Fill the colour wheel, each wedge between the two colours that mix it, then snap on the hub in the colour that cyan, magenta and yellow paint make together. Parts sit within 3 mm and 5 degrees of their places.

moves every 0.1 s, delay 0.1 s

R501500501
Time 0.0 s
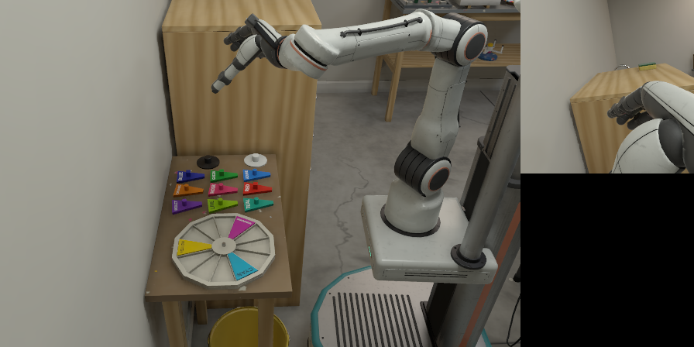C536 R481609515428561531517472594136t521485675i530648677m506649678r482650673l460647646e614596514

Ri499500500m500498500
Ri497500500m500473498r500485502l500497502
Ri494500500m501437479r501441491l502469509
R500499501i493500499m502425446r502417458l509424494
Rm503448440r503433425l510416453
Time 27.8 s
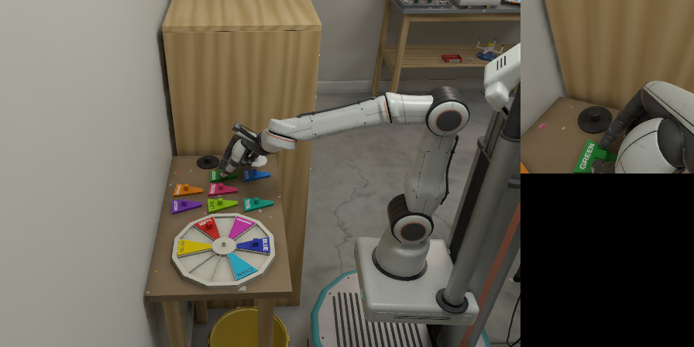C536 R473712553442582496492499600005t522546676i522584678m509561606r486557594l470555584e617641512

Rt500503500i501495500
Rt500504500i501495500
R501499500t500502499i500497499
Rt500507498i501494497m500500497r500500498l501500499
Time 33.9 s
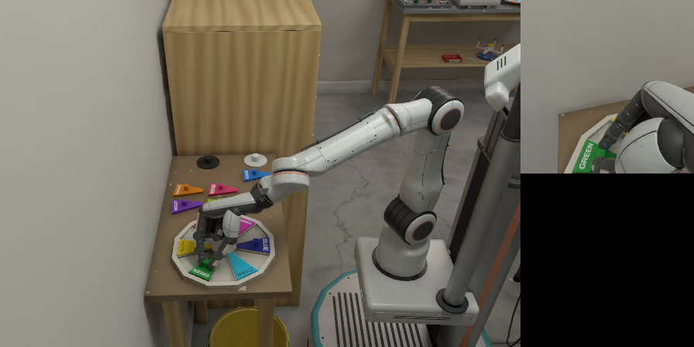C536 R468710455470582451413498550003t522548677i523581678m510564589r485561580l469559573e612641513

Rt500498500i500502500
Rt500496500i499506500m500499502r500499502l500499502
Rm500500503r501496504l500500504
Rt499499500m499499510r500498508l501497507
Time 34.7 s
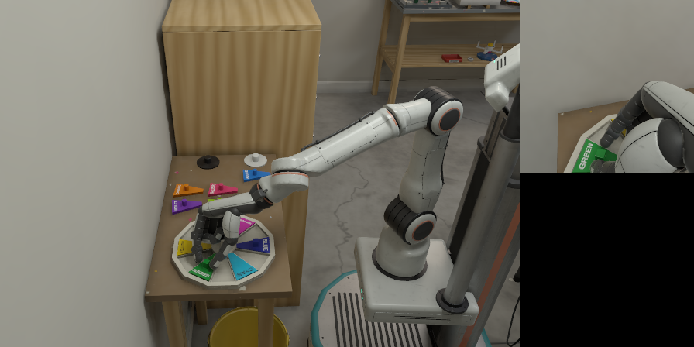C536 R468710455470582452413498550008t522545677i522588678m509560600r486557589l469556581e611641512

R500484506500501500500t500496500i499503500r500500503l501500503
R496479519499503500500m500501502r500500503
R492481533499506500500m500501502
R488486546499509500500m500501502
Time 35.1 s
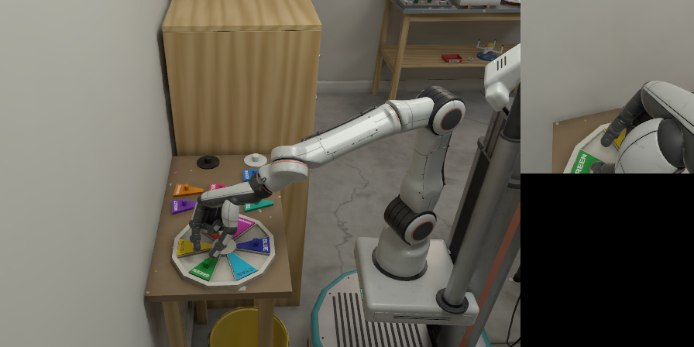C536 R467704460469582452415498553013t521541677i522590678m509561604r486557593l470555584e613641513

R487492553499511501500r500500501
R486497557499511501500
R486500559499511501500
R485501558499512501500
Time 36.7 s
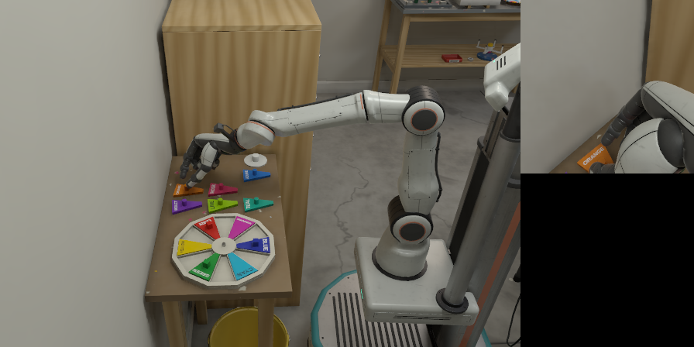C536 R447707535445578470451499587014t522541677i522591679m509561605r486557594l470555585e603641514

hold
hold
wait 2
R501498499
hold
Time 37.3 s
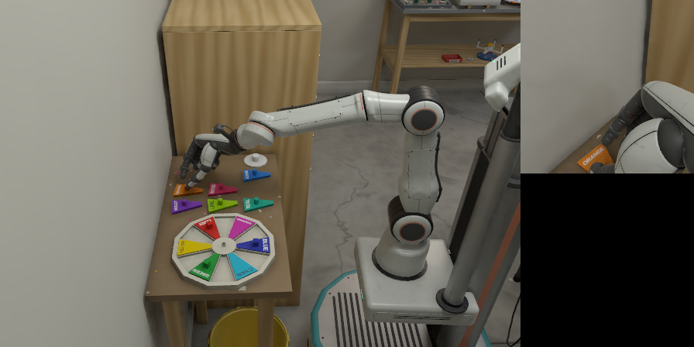C536 R447708535445578470451499587014t522541677i522591679m509561605r486557594l470555585e602641514

R501499500
hold
hold
R501503500
R501508500t500502500i500497500
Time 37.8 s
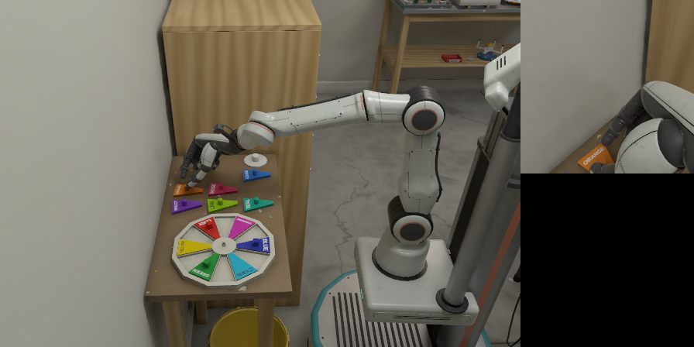C536 R447707534445578470451499587014t522541677i522591679m509561605r486557594l470555585e603641514

R501510500t500505500i501493500
R501509500500501500500t500505500
R501507500t500505500i501493500
R500504500t500504500i501494500
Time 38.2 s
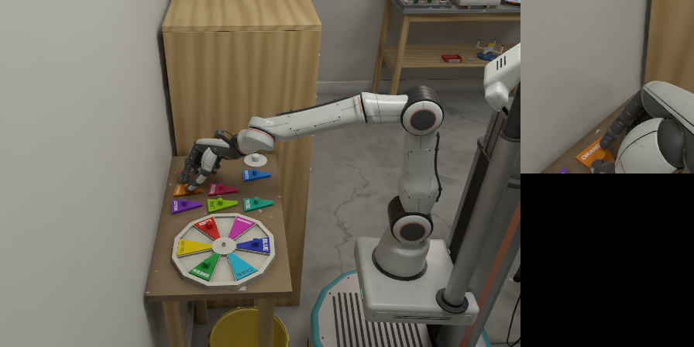C536 R447712534445578470452499587006t522546677i523585679m509561605r486557594l470555585e602641514

Rt499504500i500493500
Rt499504500i500493500
Rt500503499i501495498m500501499r500500499
Rt500507497i501491496m500500496r500500496l500501497
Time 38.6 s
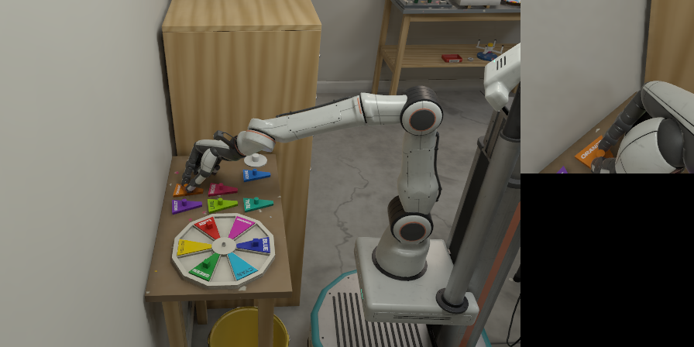C536 R447712534445578471452499588001t522548677i523580680m509562605r486557594l470555585e601641514

Rt500508497i501492496m500499495l501500496
R501493500t500505498i501496498m500500495r500500496l501501496
R501485499m500500495r500500496l501501496
R503476493500501500500m500500496r500500496
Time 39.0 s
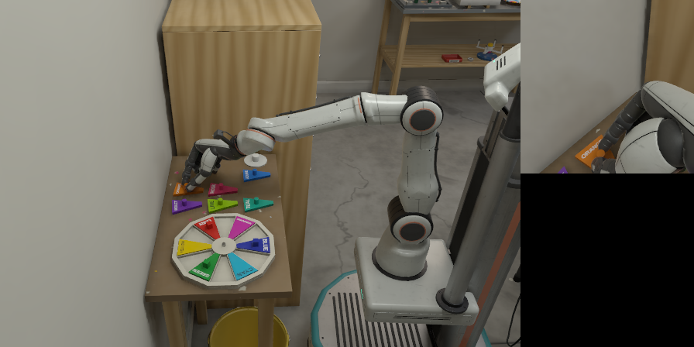C536 R447710534445578471452499588001t522549676i523580678m509562599r486557588l470556579e602641514

R505473485500503501500t500504499m500500496r500501496l500501497
R505478483500504501500t500505499i501494498m500501497l500501497
R504488486500503501500t500507499i501493498m500501497r499501497
R503496492500502500500t501508498i501492498m500501496r499501497l500501497
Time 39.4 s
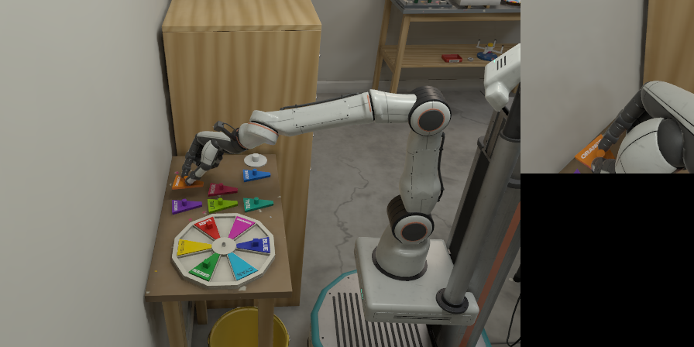C536 R449701529442577473456498590001t522548676i523579678m509562595r486558584l470558576e606641513

R501499497i501493498m500501496r500501497
Rt500504499i500495499r500502498
Rm500500501r500502500
R501500500i501495498l501500501
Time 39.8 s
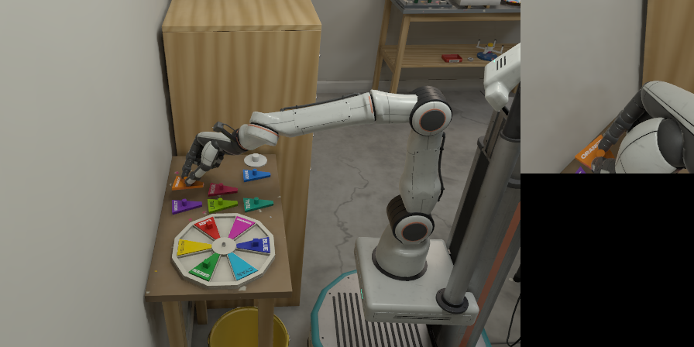C536 R449701527442577474457498590002t522549676i523580679m509564591r486559581l469558574e606641513

R502499496m500499502r500500502
R504498490500502501500
R507498479500505501500
R510498467500508501500
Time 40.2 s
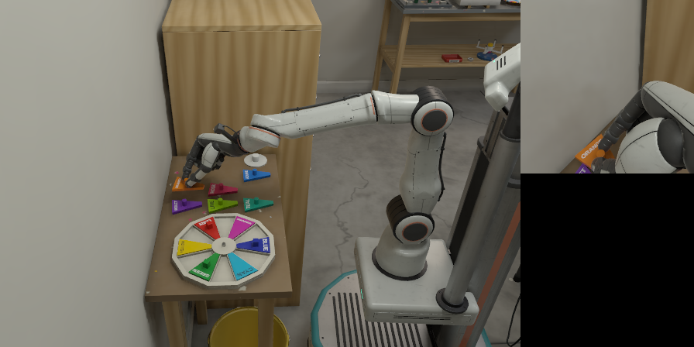C536 R451701523441577476460498592001t521548676i523579678m509563593r486560583l470558575e607641512

R513498455500511502500t501506498i501494498l500500501
R515499447500513503500t501507498i501493498m500500499r499500499l500500499
R516501442500514503500t501508498i501492498m500501498r499501498
R515502442500513503500t501509497i501491497m500501497r500501497l500501498
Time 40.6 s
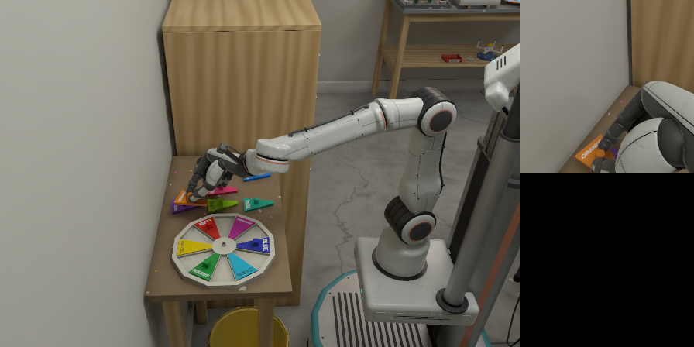C536 R456700501434574488479496598001t522549676i523579678m509563592r485560582l469558574e606641511

R513507447499512502500t501510497i501490496
R511512455499510501500t501511497r500501498
R507514471500506501500m500500499
R504514485l500500499
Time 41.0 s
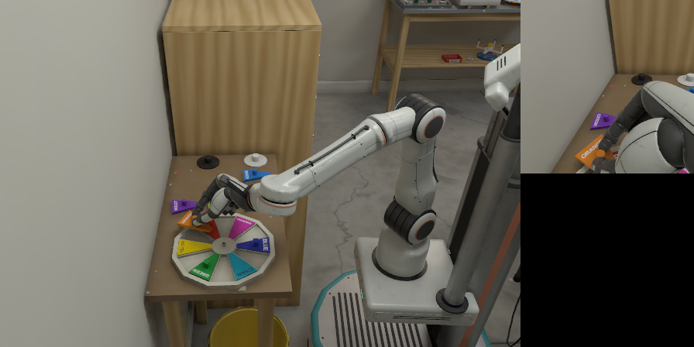C536 R461704483430572499494496600001t522549676i523579678m510564590r486561580l469559573e597642504

R502510496499500500500
R501503500t501509498i501491498
Rt501508498i501492498l501500500
Rt501504499i501495499
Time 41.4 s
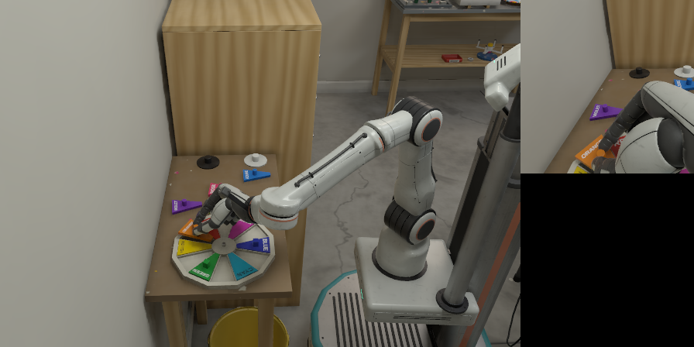C536 R461707481430571499494496600001t522549676i523579678m510564589r486561579l468559572e596643503

Rm500500502r500499502l501499502
Rt500504499m500499503
Rr500499502l501499502
hold
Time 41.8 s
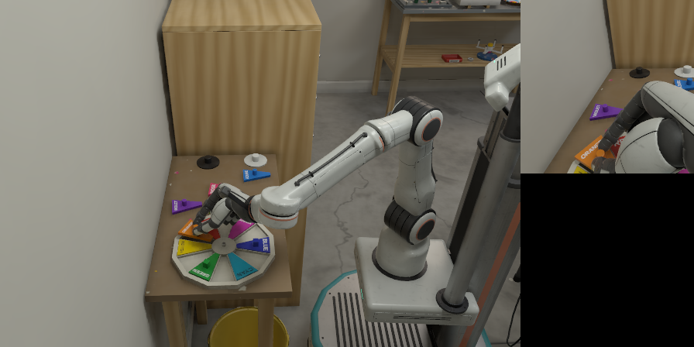C536 R461707481430572498494497600001t522549676i523580679m510563592r486560582l469558574e596643503

R501499502
Rm499500501r500500501l501500501
hold
hold
R500500500500501500500
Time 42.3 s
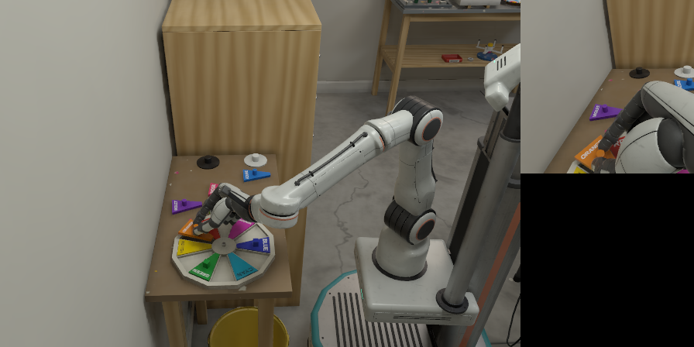C536 R461707482430572498494497600001t522549676i523579679m509563593r486560583l469558575e596643503

R500501499501502500500
R501504500
R501506501
R502505500499500500500
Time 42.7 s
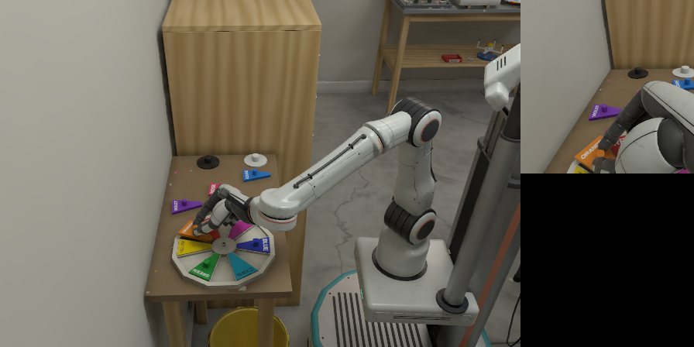C536 R461708481430572500496496600001t522549676i523579679m509563593r486560583l470558575e595643502

R503503499498500498500t500504499i500497499
R502502500497500494500t500501500i500499500
R499502502496500492500t500499500i500501500
R498501502t500499500i500501500
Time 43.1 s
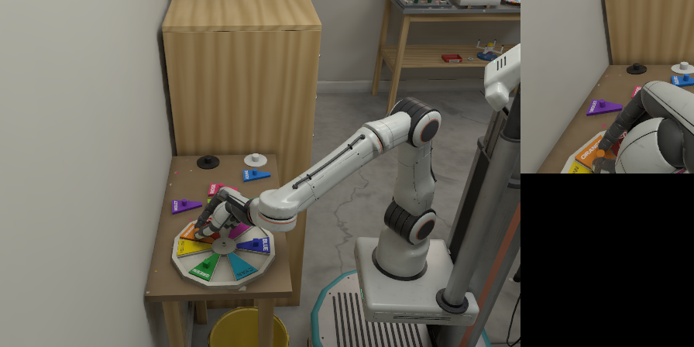C536 R462710481434575498496499600002t521548677i523580679m509563593r486560583l470558575e594643502

Rt500498500i500502500
Rt500497500i500503500
Rt500495500i499506500m500499502r500499502l500499501
Rt500497500i499506500m500498505r500497504l500498505
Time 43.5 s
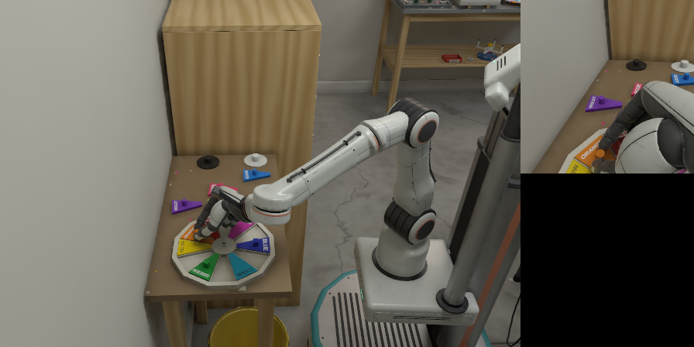C536 R461711481436577497496501600006t521545677i523583679m509563593r486560583l470558575e594643502

Rt500501500m500498506r500497505l500498505
Rt500502500m500498505r500498505l501499505
Rm500499504l501499503
R501496501m500500503r500500503l501500503
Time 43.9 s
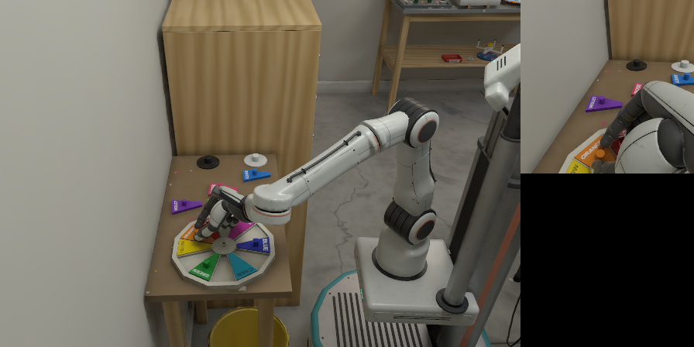C536 R461711481436577497496501600008t521545677i522588679m509560600r486556589l469556581e594643502

R501490501m500501503r500500503
R504484504500502499500t500497500i499503499l500500502
R513480512500506499500m500501502r500501502l500500501
R524482520500511499500t500497500m500501502
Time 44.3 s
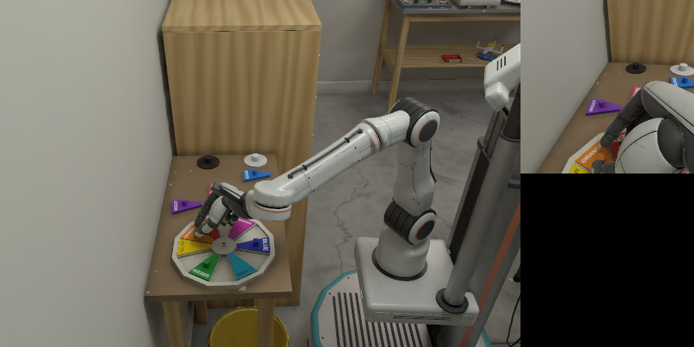C536 R462707482437577498497501600009t521544677i522589678m509561604r486556593l470555584e595643502

R533487528500516499500
R538493533500519499500
R540498535501520498500
R539500535501520498500
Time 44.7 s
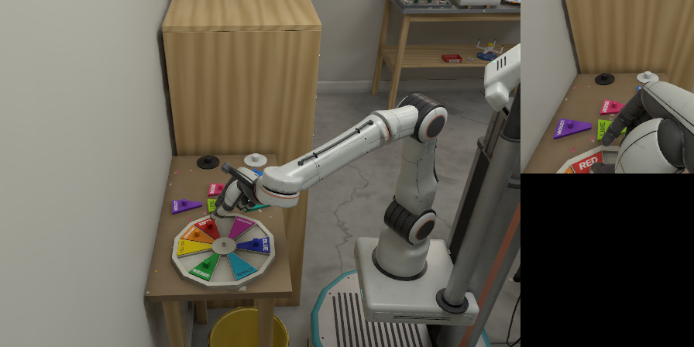C536 R475701494438578510518502598014t521541677i522591678m509562606r486557594l470555584e600642506

R539502536500520498500
R537504534500520497500
R533508530501518497500
R525512523501514498500
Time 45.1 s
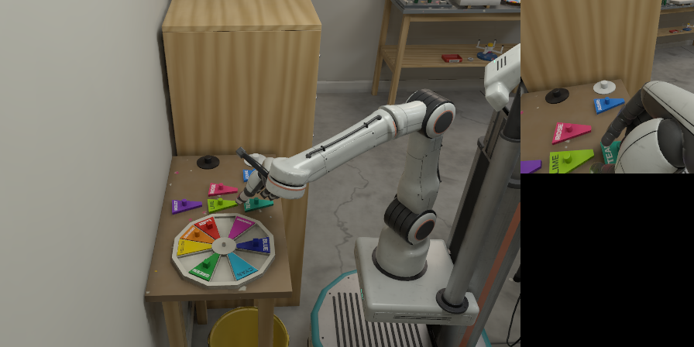C536 R494702511447580528548501588014t521541677i522591678m509562606r486557594l470555584e607641510

R514514514501508499500
R507512506501504499500
R502506502500502499500
hold
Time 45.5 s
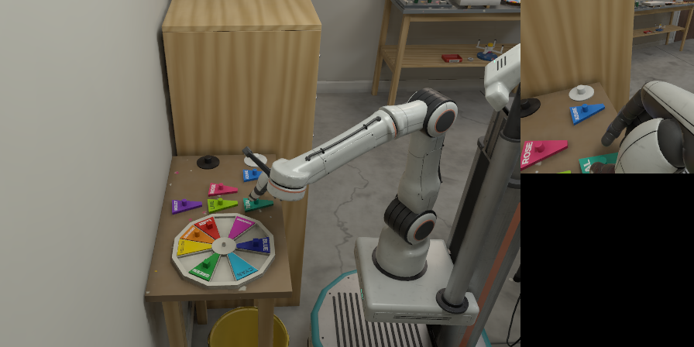C536 R500707516450580534556500583014t521541677i522591678m509562606r486557594l470555584e607641510

hold
R501505502
R500510502t500503500i500498500
R500511502t500506500i500496500
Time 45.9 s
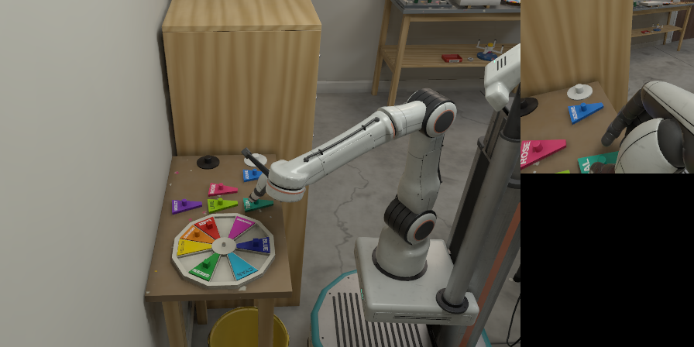C536 R500709516451580534557500582014t521541677i522591678m509562606r486557594l470555584e606641510

R501510501
R501507501500500499500t500505500i500496500
R500504500t500504500i500496500
Rt500504500i501496500
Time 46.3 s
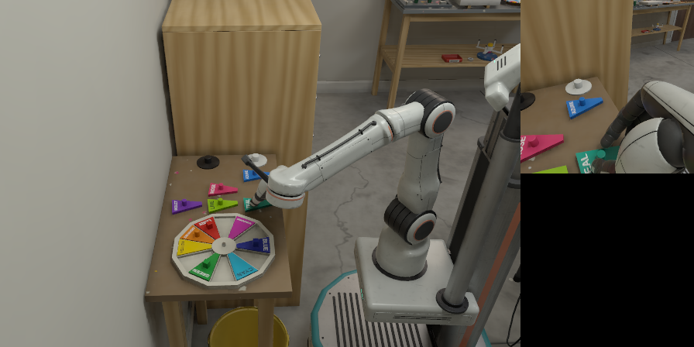C536 R500713516451580534557499582006t521547677i522587678m509562606r486557594l470555584e605641509

R501501501t500499500i501496500
Rt499498500i500496500
Ri500496500
Rt499503499i500499499
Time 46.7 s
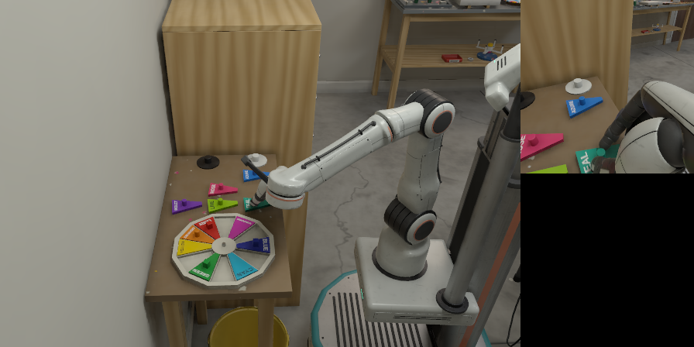C536 R500713516451581534557500582002t523549677i523581678m509562606r486557594l470555584e605641509

Rt499508498i501495498m500500497r500500498l500501498
R500499501t500512497i502491497m500499495r500500496l501501496
R500492501r500500496
R499483499500499501500t500508498m500500495r500500496l501501496
R498476491500494501500t500504499i500495498m500500495r500500496l501501497
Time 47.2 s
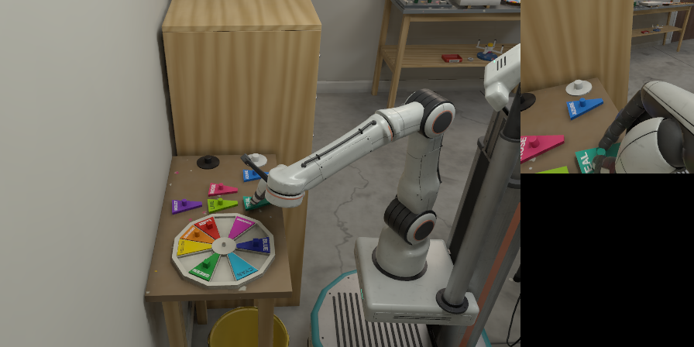C536 R500711516451581534557500582000t522551676i523581678m509561601r486557590l470556581e605641509

R497474485500489501500t500503499i500496499m500500496r500500496l500501497
R496480485500488501500m500500496r499501496l500500497
R497490489500491501500t500505499i501495499m500501496l500501497
R498497493t500507498i501494498r500501497l500501497
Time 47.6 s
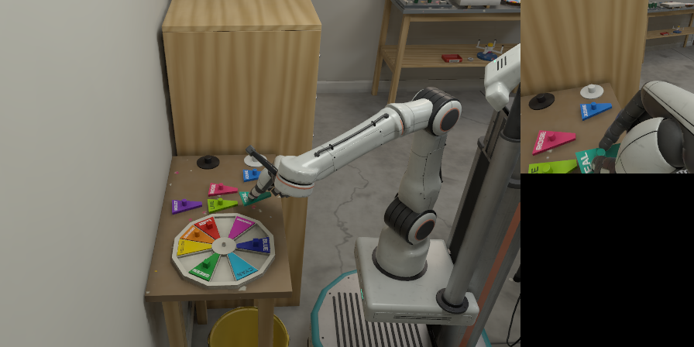C536 R498702510446580526544500590000t522550676i523581678m509562595r486558584l470557576e610641512

R500499498t500504499i500496499m500501498r500502498
R500500501500499500500l501500500
Rr499501500
Rm500500501
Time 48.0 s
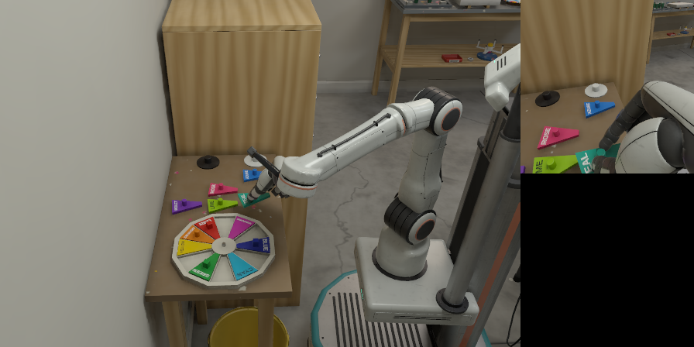C536 R498701509445580525542500591001t522550676i522581678m509563593r486559582l470558574e611641512

R501499500
R500499497500498501500
R498498492500494501500
R496498484499488501500
R493498477499483501500
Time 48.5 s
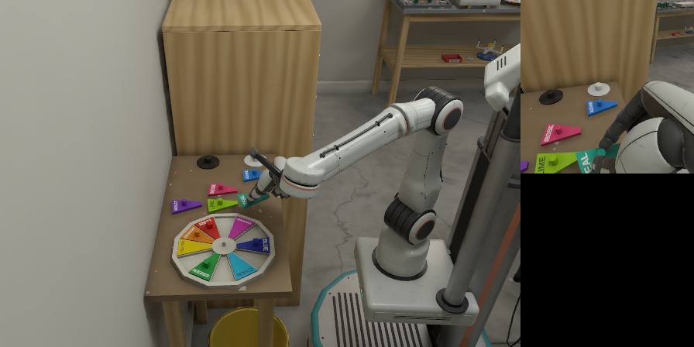C536 R497701507444579523538500592001t522550676i522582678m509563593r485559583l470558575e612641513

R492499472499479501500t501505499i501495498r500500501
R490499467498476501500t501506499i501494498m500500499r500501500
R489499465498474502500t501507498i501493498m500500498r500501498l500500499
R489499465498474502500t501508497i501493497m500501497l500501498
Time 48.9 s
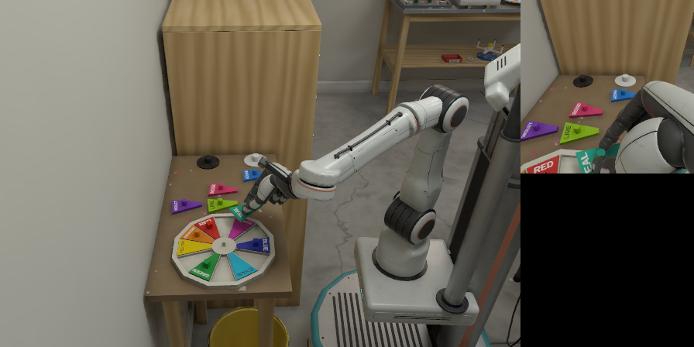C536 R492701492438579502505502600000t522550677i523581678m509563593r486560583l470558575e618641517

R489499465497474501500t501509497i501491497m500501497r500501497
R488499465497474501500t501510497
R487499465497473502500l500500499
R488499466497474501500m500500499
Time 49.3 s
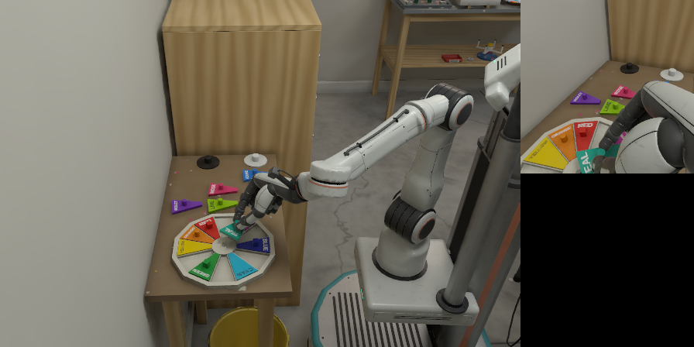C536 R487701477440578480472503596000t522551676i523581678m510564590r486560580l469559573e621641520

R488500466497475501500i502490497
R487501466497475501500
R488505471497478501500
R490508477497482501500
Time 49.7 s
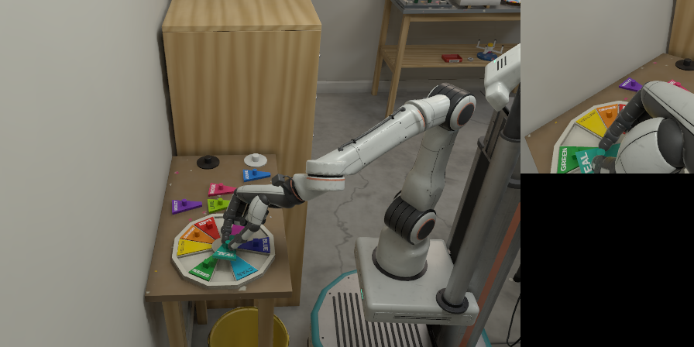C536 R481702458454576455435506576000t522551676i523581678m510564589r486561580l469559572e622641519

R494511485498488501500
R498510494499494501500
R500506500
Rt501508498i501492497
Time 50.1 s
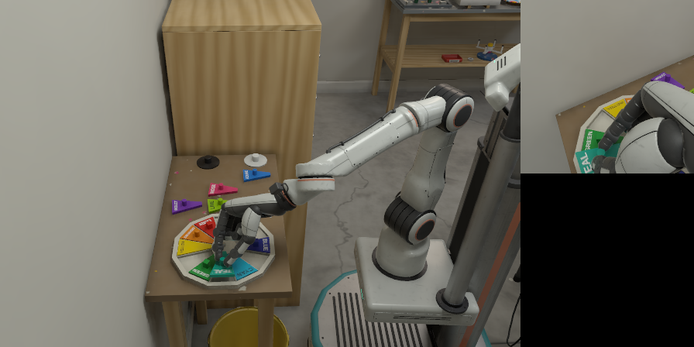C536 R479706452461575447424507565000t522551676i523581678m510564589r486561580l469559572e620641517

Rt501505499i500496499
Rt501504499i500497499m500499502r500500501l501500501
Rm500499503r500500502l501499502
R500500500500500499500r500499502
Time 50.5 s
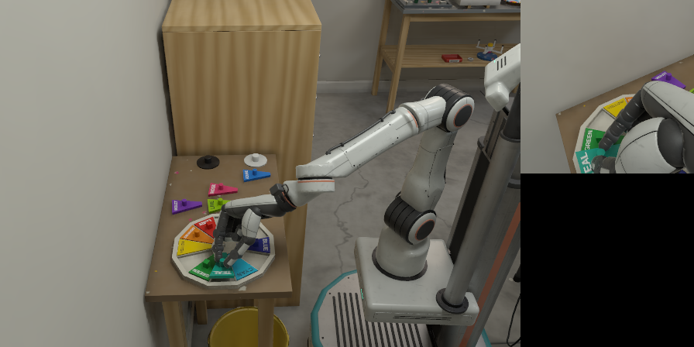C536 R479707452461575447424506565001t523550676i523581678m510564590r486560580l469559573e620641517

R500502500t500504499m499500502r500499502l501499502
R500505501
R500506501
R500505503501500500500
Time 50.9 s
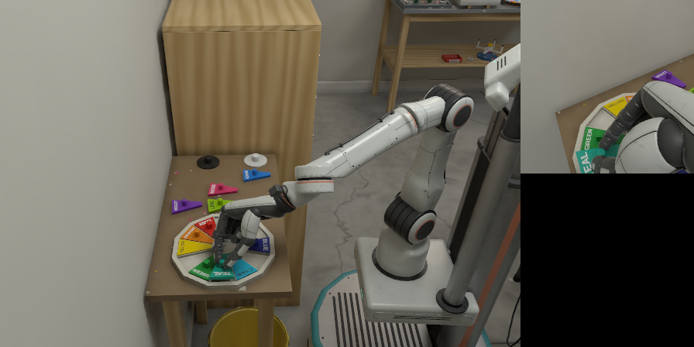C536 R479708452461575447424507565001t522550676i523582678m509563593r486559583l469558575e620641517

R500503504503500500500t500503499i500497499
R501502501506500500500t500501500i500499500
R501503498508500500500t500499500i500501500
R500502498506500500500t500499500i500501500
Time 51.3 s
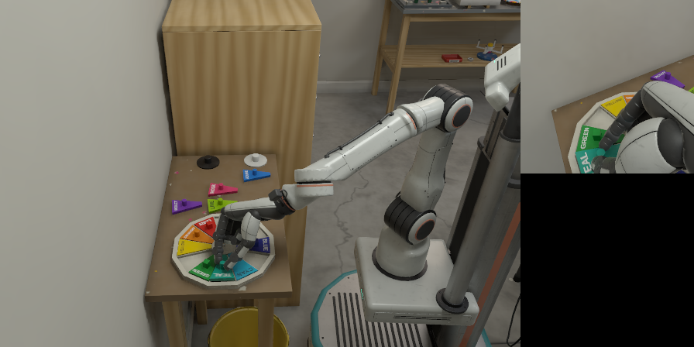C536 R479710453462579452424503565002t522550677i523582678m509563593r486559583l469558575e618641516

Rt500498500i500502500
Rt500497500i499503500
Rt500496500i499504500
Rt500498500m500499502r500499502l500499502
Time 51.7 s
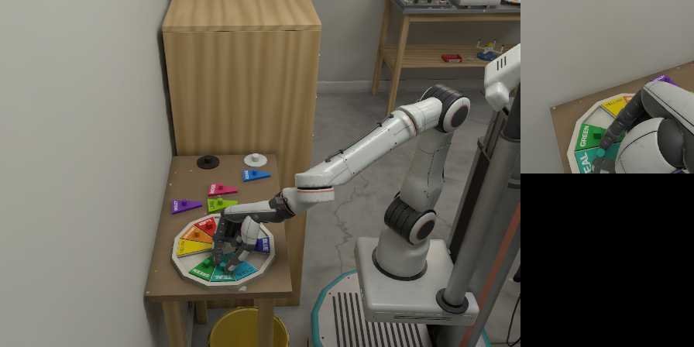C536 R479711452462581455424501565005t522548677i523584678m509563593r486559583l469558575e617641516

Ri500503500m500501505r500500504l500498505
Rm500502505r500500505l500499505
Rt499500500m500502505r499500505l501499505
R501496501m500500503
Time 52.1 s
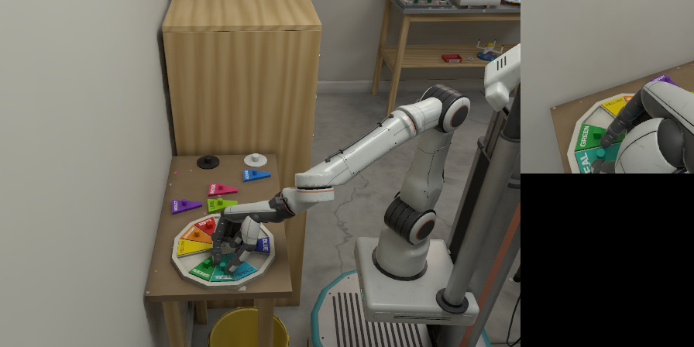C536 R479711452462581455424501565010t522545677i522588678m509564598r486559588l469556580e617641516

R501489501m500500503r500500503l501500503
R502483506500502500500t500496500i499503500m500499502
R505480519500509500500m500499502r500499502
R508482533500515500500m500499502l500500501
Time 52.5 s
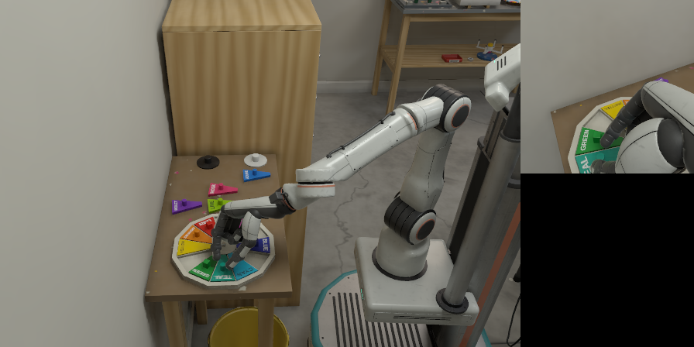C536 R480707453461580455425501566011t521544677i522589678m509564602r486559591l470556584e618641517

R510488544501520500500m500499502r500499502
R511495550501524500500
R512499552501525500500m500499502
R512500552501525500500
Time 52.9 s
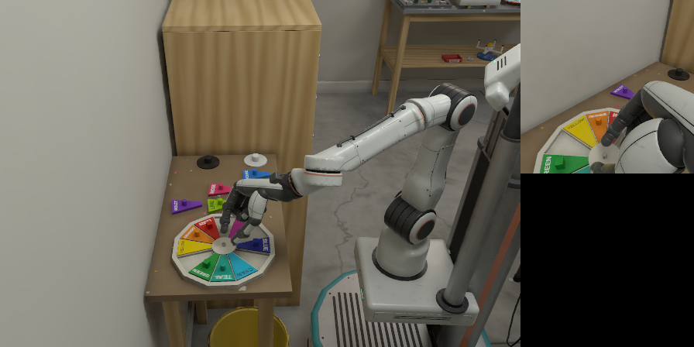C536 R483701471450580468447501584014t521542677i522591678m509563604r486558594l469556585e624642520

R511500551501525499500
R510500550501525499500
R510501551502526499500
R510501552502526499500
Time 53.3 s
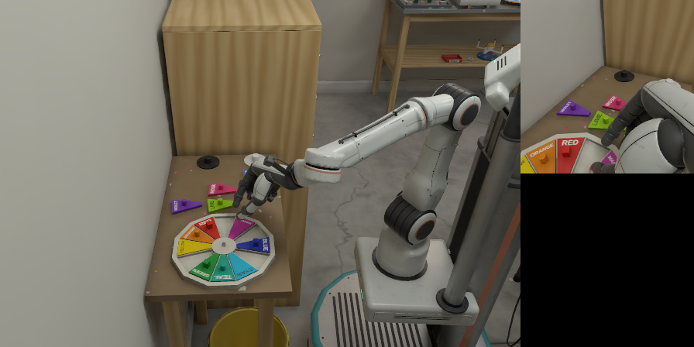C536 R488701495442580487480501598014t521542677i522591678m509562606r486557594l469556585e626642520

R509500551501525500500
R509501551501526500500
R509501552502526499500
R509501551502526499500
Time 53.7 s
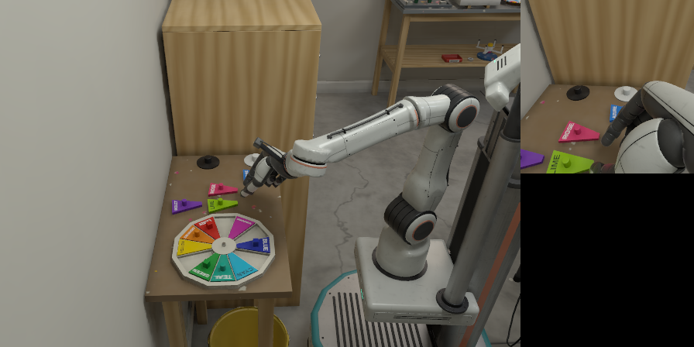C536 R493701521442580512522501597014t521542677i522591678m509562606r486557594l469556585e621641516

R509501552501526499500
R507503550501525499500
R506508544502522499500
R505512536502518500500
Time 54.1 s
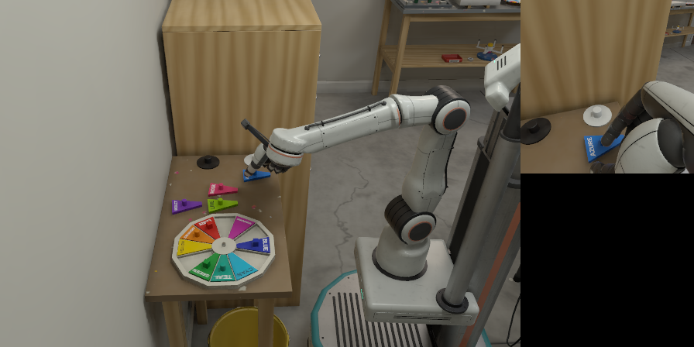C536 R497702544451581532555501583014t521542677i522591678m509562606r486557594l469556585e613641513

R504514522501511500500
R502512510501505500500
hold
hold
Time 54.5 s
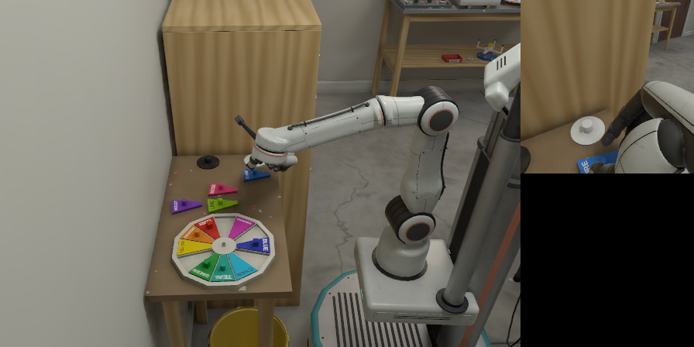C536 R499707552456581539566500575014t521542677i522591678m509562606r486558594l469556585e609641512

hold
hold
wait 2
R500501500
hold
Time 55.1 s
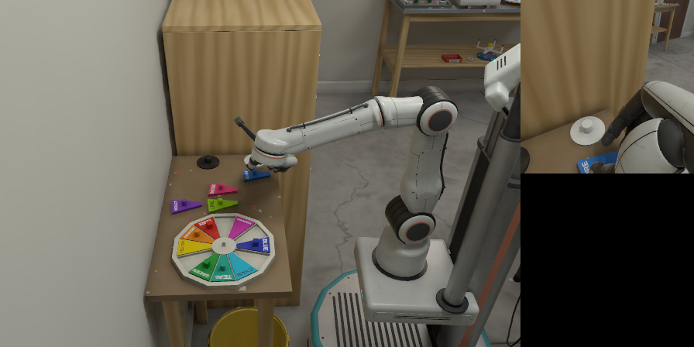C536 R499707552456581539566500575014t521542677i522591678m509562606r486558594l469556585e608641512

hold
R501499500
hold
R501501500
R501505500
R501509501t500504500i500495500
